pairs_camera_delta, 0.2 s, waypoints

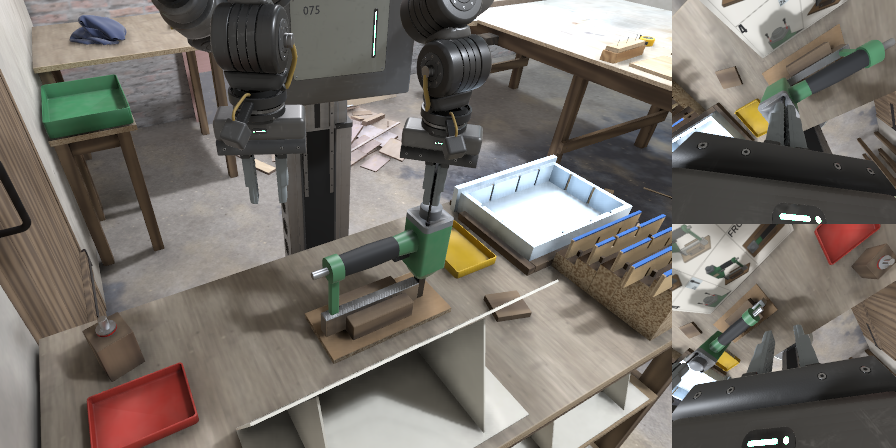R -95 -44 640, 0 79 62, -100 3 -5, 28. L 154 -44 731, -1 79 61, -96 -17 21, 3. Base. Camera 687, 1 -79 -61

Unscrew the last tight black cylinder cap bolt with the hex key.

R: position x=+0 y=-1 z=+0 | L: position x=-1 y=-2 z=+0 rotation rx=-0.2 ry=+22.3 rz=+17.4 grip=-3 | base forward=+0 left=+0 turn_left=+0.0
